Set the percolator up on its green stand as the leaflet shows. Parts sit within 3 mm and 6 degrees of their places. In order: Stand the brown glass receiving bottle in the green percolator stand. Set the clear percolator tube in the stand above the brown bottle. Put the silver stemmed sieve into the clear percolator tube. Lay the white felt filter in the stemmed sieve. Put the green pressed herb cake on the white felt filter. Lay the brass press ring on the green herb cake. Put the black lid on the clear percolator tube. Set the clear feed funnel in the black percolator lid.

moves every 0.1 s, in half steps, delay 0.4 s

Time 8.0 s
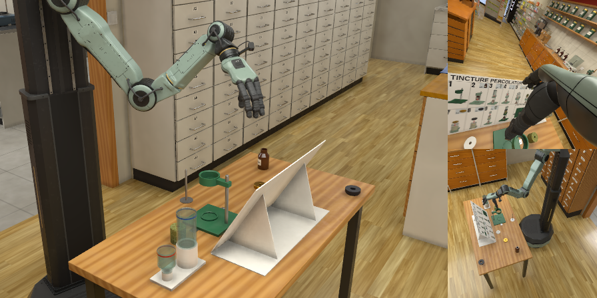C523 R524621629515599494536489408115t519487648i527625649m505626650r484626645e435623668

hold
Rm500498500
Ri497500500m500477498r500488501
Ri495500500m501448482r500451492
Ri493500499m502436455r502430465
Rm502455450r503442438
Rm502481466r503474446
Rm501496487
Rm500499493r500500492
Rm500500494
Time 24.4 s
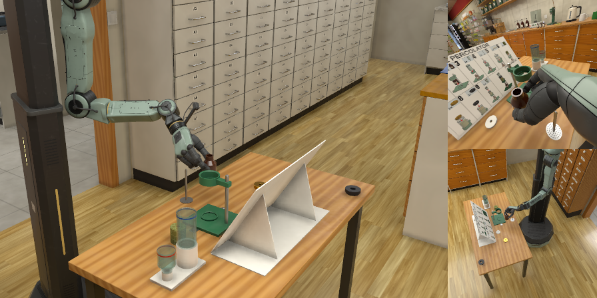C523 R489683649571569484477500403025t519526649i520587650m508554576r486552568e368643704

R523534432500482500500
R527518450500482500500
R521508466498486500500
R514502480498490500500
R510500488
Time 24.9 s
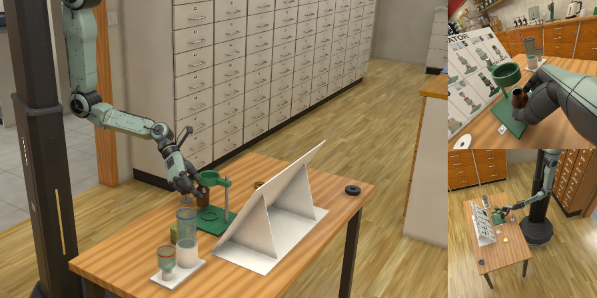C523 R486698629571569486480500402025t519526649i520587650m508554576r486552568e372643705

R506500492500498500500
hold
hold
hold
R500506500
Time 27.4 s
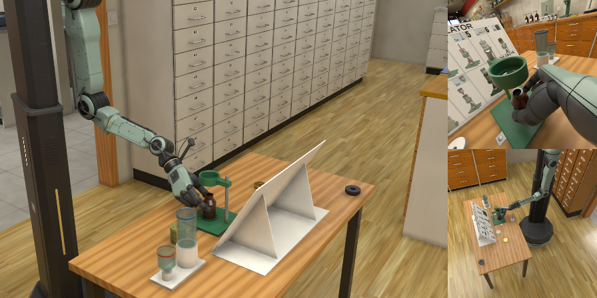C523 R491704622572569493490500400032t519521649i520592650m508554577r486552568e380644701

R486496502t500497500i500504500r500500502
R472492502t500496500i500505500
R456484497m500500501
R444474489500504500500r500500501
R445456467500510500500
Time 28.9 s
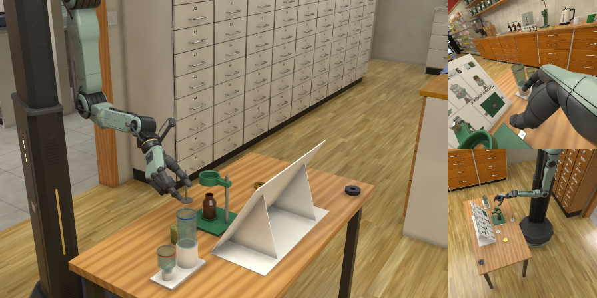C523 R471676595570569479471500404047t519511649i520602650m508552590r487549580e379644702

R493432424500516500500
R495440434500514500500
R493452446500512500500
R495466464500508500500
R496480480500506502500
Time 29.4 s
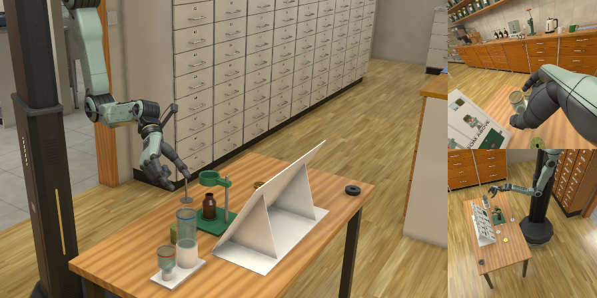C523 R470659575566569469457500410047t519511649i520602650m508552590r487549580e391642687

R498492492
hold
hold
hold
R500508500e498510502
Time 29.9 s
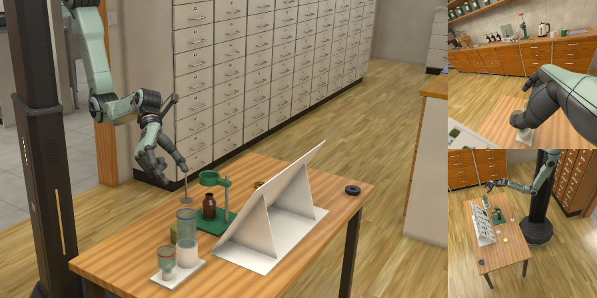C523 R469647561562569463449500414047t519511649i520602650m508552590r487549580e398638676

R500524500e498526502
R500540500e498538502
R500550500e498542504
R500550500e498542504
R500540500e498540502
R500536500e500540500
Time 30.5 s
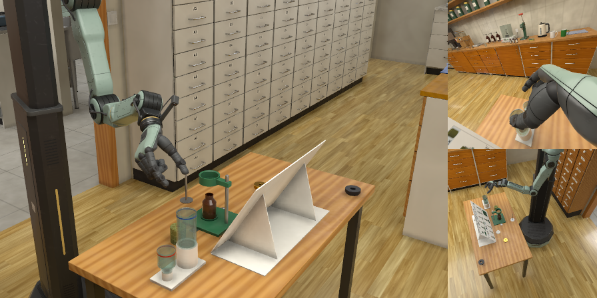C523 R469649561562569463449500414047t519511649i520602650m508552590r487549580e398641676

R500534500e500540500
R500526500e502538498
hold
hold
hold
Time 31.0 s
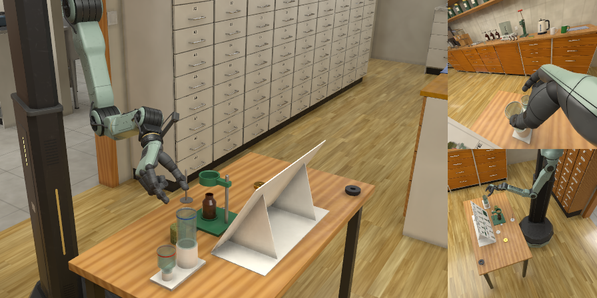C523 R469663561562569463449500414047t519511649i520602650m508552590r487549580e398652676

hold
hold
R506508496
R514516492
R522524488
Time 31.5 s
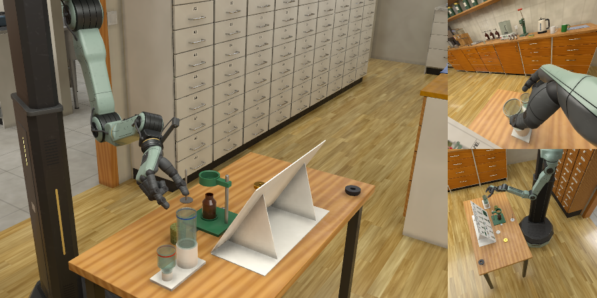C523 R469666561562569463449500414047t519511649i520602650m508552590r487549580e398657676

R526532484
R524536486
R518532490
R508522494
R502512498
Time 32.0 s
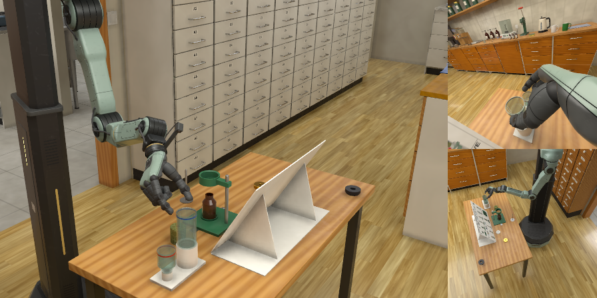C523 R473670559562569463449500414047t519511649i520602650m508552590r487549580e399656674

R500506500
hold
R500500500
hold
Rt500502500i500498500
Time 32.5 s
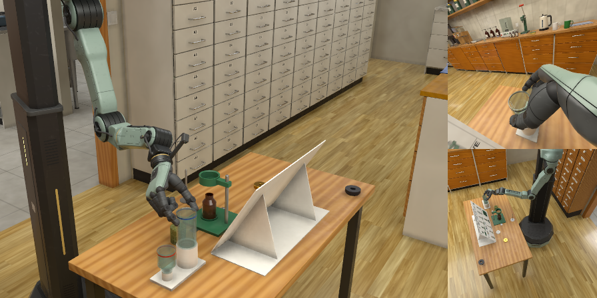C523 R476677557562569463449500414047t519511649i520602650m508552590r487549580e401655673

Rt500505500i500495500
Rt500505500i500495500
Rt500505500i500495500
Rt500504500i500495500
Rt500504500i500495500
Rt500504500i500495500
Rt500504500i499500500
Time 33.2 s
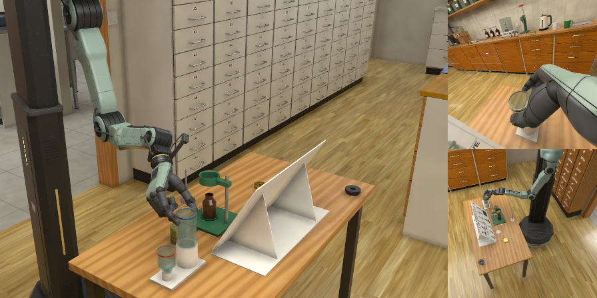C523 R476677557562569463449500414040t520515649i520597650m508552590r487549580e402655673

Rt500502500i500497500r500500499
Rt501507499i501492499m500500497r500500497
Rt501511498i502487498m500499496r500500496
Rt501512498
Rt500513498i501487498m500500496r500500497
Rm500500496r500500497
Rm500500496r500500497
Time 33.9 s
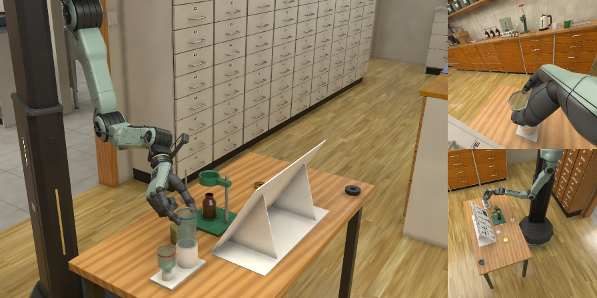C523 R476677557562569463449500414034t519519649i520592650m508552589r487549579e402655673

Rm500500496r500501497
Rm500500496r500501497
R500498500
R500486500m500501497r500501497
R500472500
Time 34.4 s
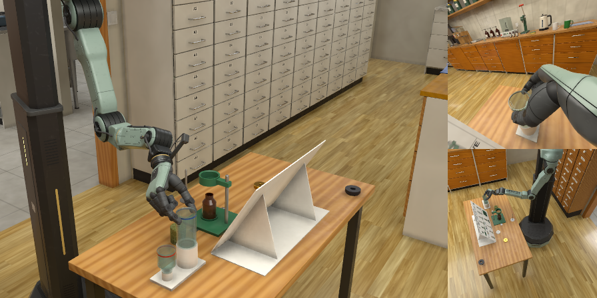C523 R476677557562569463449500414032t519520648i519591649m508552582r487549573e402655673

R500456500
R500444500m500501499r500501498
R500438500
R500440502
R504450518500496500500
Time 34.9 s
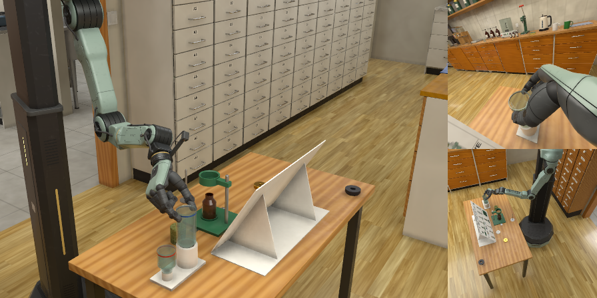C523 R476674557562569463449500414033t519520648i519591649m508553577r486550569e402655672

R509460536500492500500
R513456560500488500500
R517450578500486500500
R519448586500486500500
R521448588500484500500
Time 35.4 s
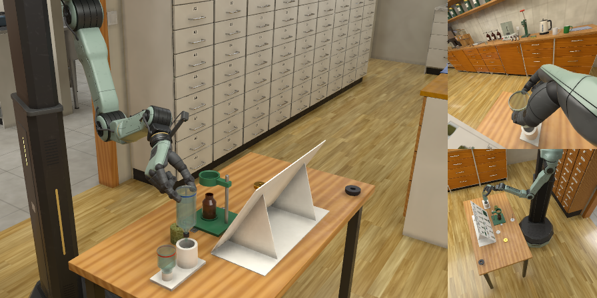C523 R476659558562569464450500414033t519520648i519591649m508554576r486551567e404654670

R521448588500484500500
R521452590502484500500
R522458594502482500500
R522464596500482500500
R524474600500484500500
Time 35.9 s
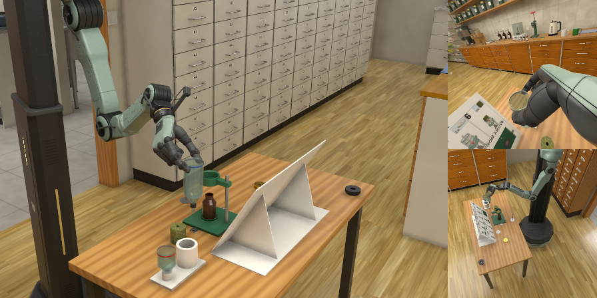C523 R481645579566569471460499408033t519520648i519591649m508554576r486551567e402656677

R524484598502486500500
R521496584502486500500
R517508566502488500500
R511524538
R504540516
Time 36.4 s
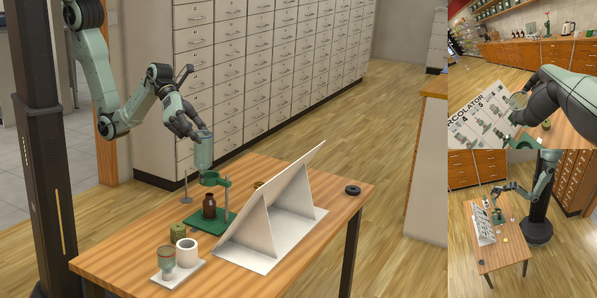C523 R487635606570569481474499403033t519520648i519591649m508554576r486551567e402658685

R500550504
R500554502
R500544500
R500530500
R498520500500498500500
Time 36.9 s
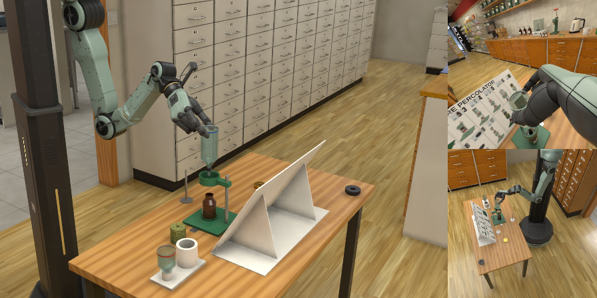C523 R490638622571569486481500402033t519520648i519591649m508554576r486551567e397660692

R500512500
hold
hold
hold
R498506500500500498500
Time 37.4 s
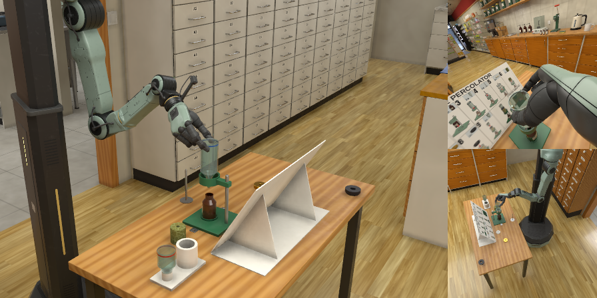C523 R490650622571569487482500402033t519520648i519591649m508554576r486551567e390661695

R498514500500500496500
R498516500
R500516500500500498500
R500518500
R500520500
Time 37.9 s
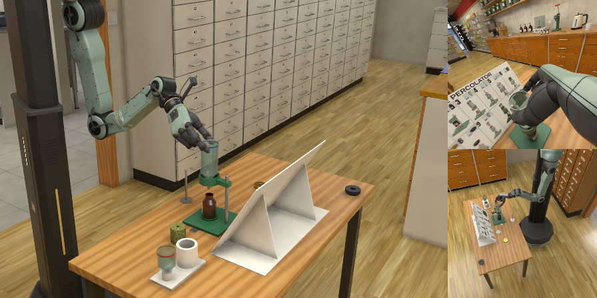C523 R491650622571569487482500402033t519520648i519591649m508554576r486551567e390661696

R500520500
R500518500
hold
hold
Rt501510499i501490499
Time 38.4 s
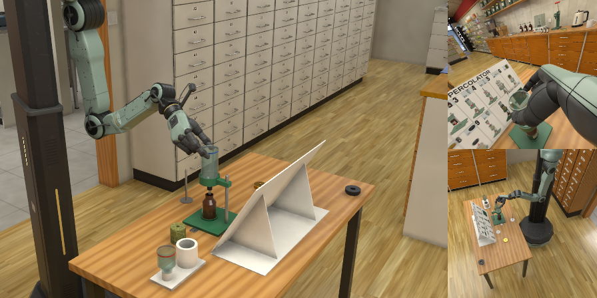C523 R491656622573568488482501402033t519520648i519591649m508554576r486551567e386662698

Rt500503500i500497500
Rt500499500i500501500
hold
R500500500t500499500i500501500
hold
Rt500497500i500503500
Rt500493500i500507500m500499504r500499504
Rt500492500i500509500m500499508r500498506
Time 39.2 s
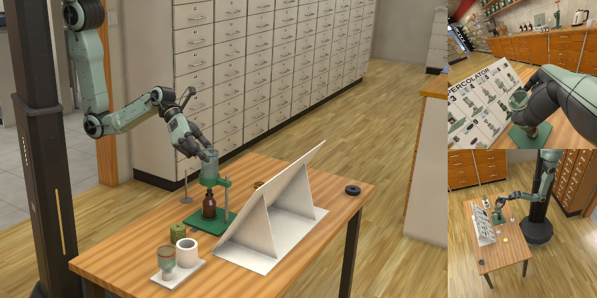C523 R491658622573568487482501402036t519518649i519593650m508554576r486551567e385662698

Rm500498509r500499506
Rm500500507r500499507
R498498500m500500505r500499506
R490494502m500501504r500499505
R480490506
R470490512500502500500
R464496517500506502500
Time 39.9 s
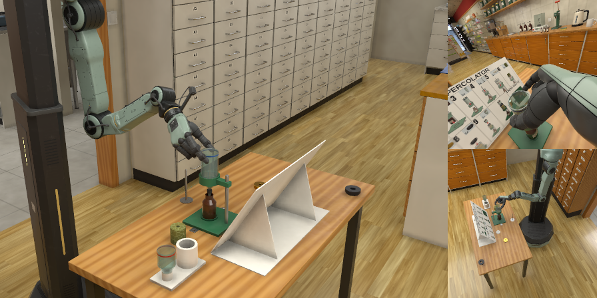C523 R491658622573568487482501402048t519510649i519602650m508552586r487550574e385662698

R461508533500510502500
R459522551500514502500
R459532567502518504500
R459540575502520506500
R461544575502522506500
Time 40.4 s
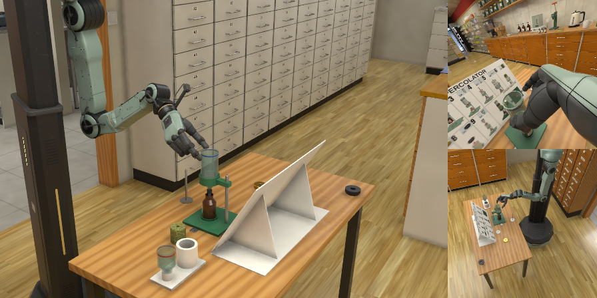C523 R484656624572568486480500402049t519509649i519603650m508553590r487549579e381662701

R465548573504526506500
R471548574504528506500
R473548572504526506500
R477540560504522506500
R481530546504516506500
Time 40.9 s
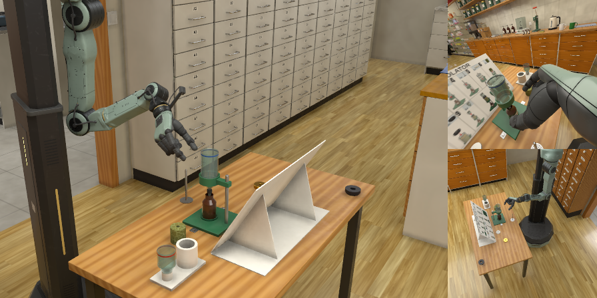C523 R472665641566571474463500407049t519509649i519603650m508553590r487549579e366661705

R487520532504510504500
R492514520504506502500
R496510512502504502500
R498506508502502502500
R498502504
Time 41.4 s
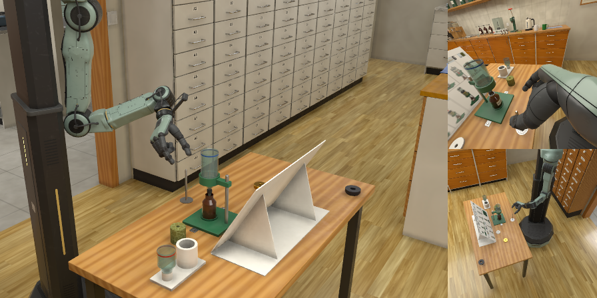C523 R464676657556574462444499417049t519509649i519603650m508553590r487549579e365661701

hold
hold
hold
R506508496t500504500i500496500
R514516492t500507500i500492500
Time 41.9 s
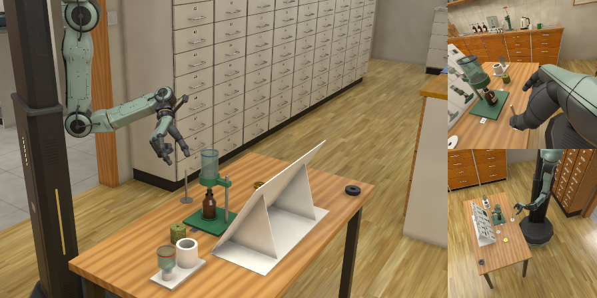C523 R462679661553575460440500420049t519509649i519603650m508553590r487549579e366661701

R520524484t500510500i500490500
R524532480t500511500i500489500
R522534482t501511500i501489500
R516530488t501510500i501489500
R508522494t500509500i500494500
R504512498t500503500i500496500
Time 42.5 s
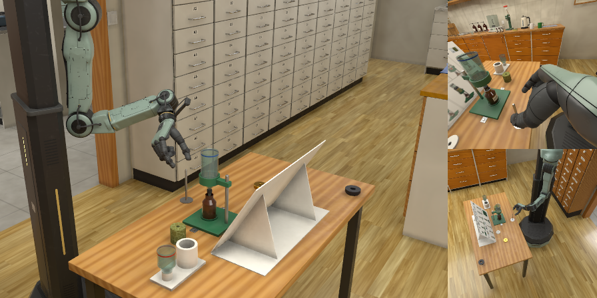C523 R465682659552575460440500420039t519516649i519595650m508553590r487549579e367662701

R502504500t500503500i500496500
Rt500500499i500499500
Rt501505499i501495499m500500499r500500499
R500500500t500502500i500499500m500499500r500500501
Ri500498500r500500501
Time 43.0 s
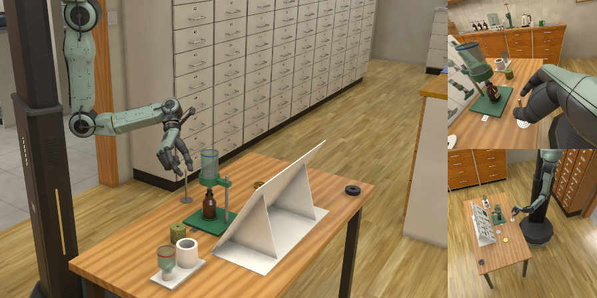C523 R469689656552575460440500420018t519530649i520582650m508553590r487549579e370662702

Rt499498501i499502501m500500501
Rt500502500i500498500
Rt500505500i501496500
Ri501495500
Rt500504500i501496500
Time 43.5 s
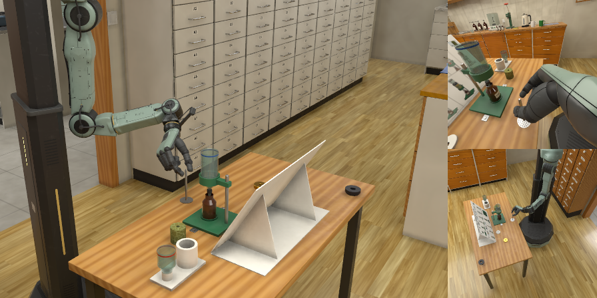C523 R469689656553575460440500420013t520533648i521579650m508552589r487548580e370662702

Rt500504500i500495500
Rt500504500i500495500
Rt500504500i500495500
Rt500504500i501495500
Rt500504500i501495500
Rt500504500i501495500
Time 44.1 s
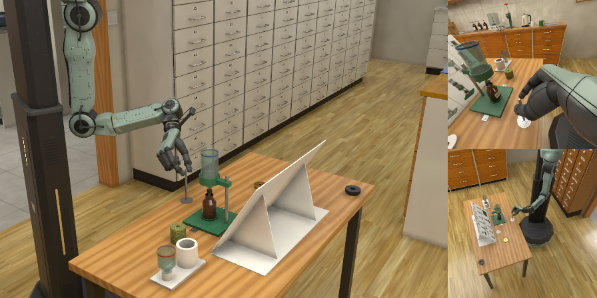C523 R469689656553575460440500420005t520538649i521573650m508552590r487549580e370662702

Rt500501499i500498499
Rt500505498i501495498m500500498r500500498
Rt500509497i501492497m500499496r500500496
Rt500510497i501491497
Rt501510497i501490497m500500496r500500496
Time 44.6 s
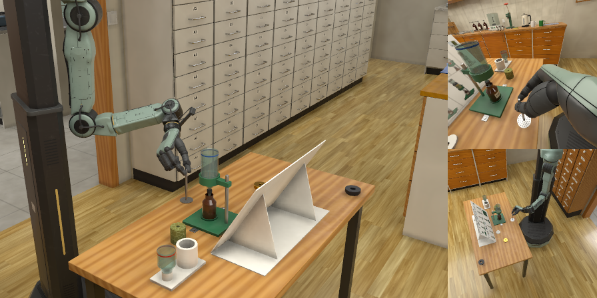C523 R469689656553575460440500420000t520543649i522567651m508552590r487549580e370662702

Rm500500496r500500497
Rm500500496r500500497
Rm500500496r500501497
R500498500
R500486500m500500496r500501497
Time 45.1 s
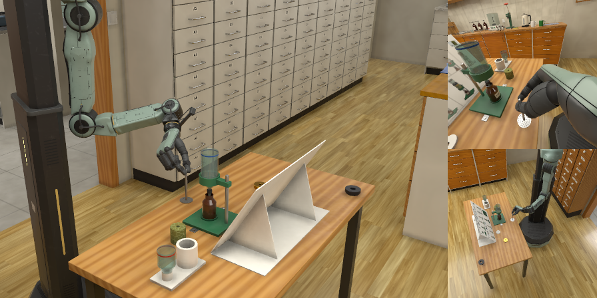C523 R469689656553575460440500420000t519544648i522566650m508552586r487549576e370662702

R502470498
R504448494500498500500m500501497r500501497
R508430488500494500500
R512414480500490500500
R514404474500490500500m500501499r500501499
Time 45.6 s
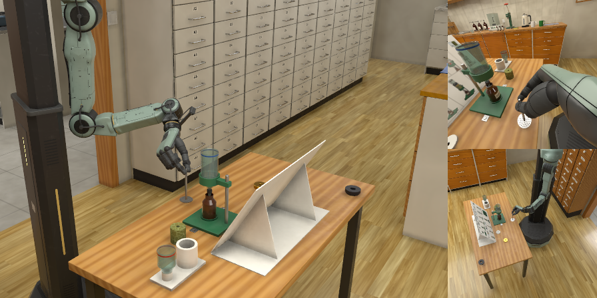C523 R469689656552575460440500420000t519544648i522566650m508552580r487550572e370662702

R516402474498488500500
R516402476498486500500
R514400476498486500500
R514400474498486498500
R516402472500484498500
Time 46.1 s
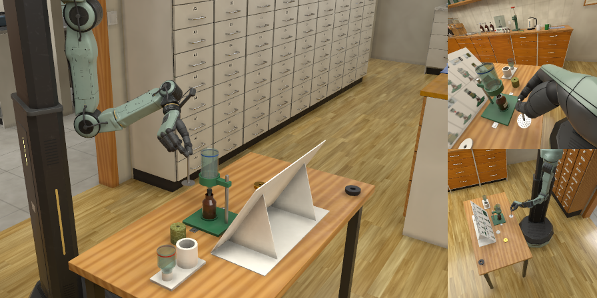C523 R472667652555576465445501416000t519544648i522566650m508553577r486551568e376662702

R518402470500482500500
R523408460498482500500
R529418450498482500500
R537438437500480500500
R541460425500480500500
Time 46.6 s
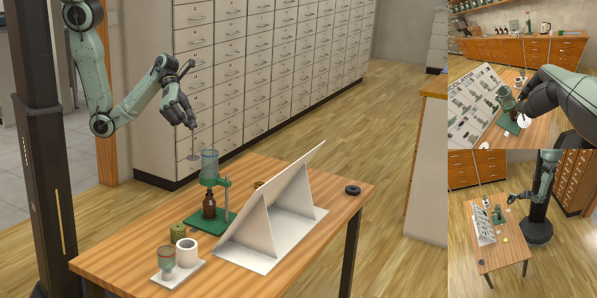C523 R476640646560575473458501409000t519544648i522566650m508554576r486552568e393661700

R537484431498486498500
R529502444498490498500
R519512466500494498500
R510514482500498498500
R504514494
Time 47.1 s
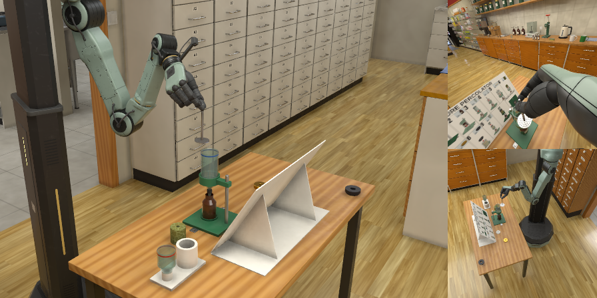C523 R484621633563576484475500403000t519544648i522566650m508554576r486552568e414654687

R500510498
R500506500t503509497
hold
hold
hold
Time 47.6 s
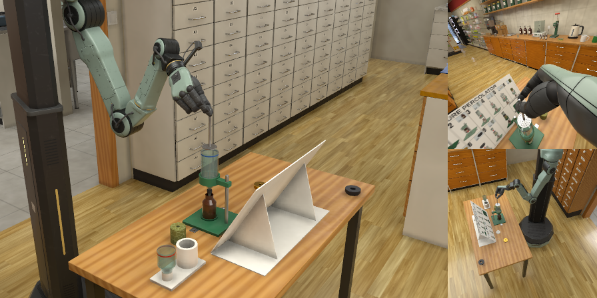C523 R491622622565575488482500402000t519544648i522566650m508554576r486552568e414654682

hold
hold
hold
hold
hold
